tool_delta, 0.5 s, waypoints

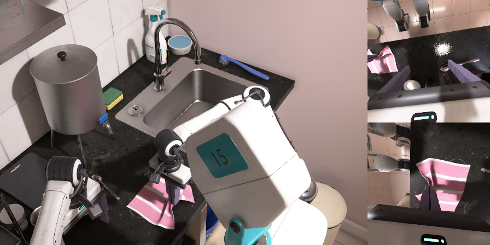R -48 1118 812, 3 100 -2, -80 4 59, 2. L -259 944 571, 0 100 0, -55 0 -83, 128. Camera 1971, -1 69 72, 100 1 0

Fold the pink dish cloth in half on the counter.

R500569486505501500499
